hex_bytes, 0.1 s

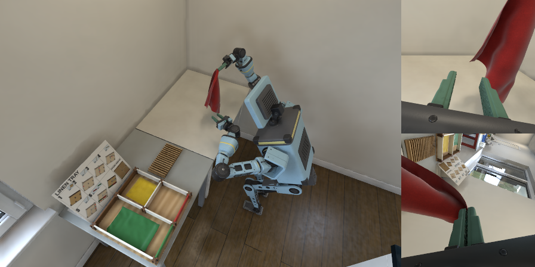R 164 868 1312, -71 24 -67, 22 -82 -53, 2. L 154 1128 1108, -57 14 81, 82 0 58, 38. Base. Camera 2191, 3 77 64, 100 -4 0

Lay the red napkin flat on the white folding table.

800800800800800800FFF800800800800800800A70800800800
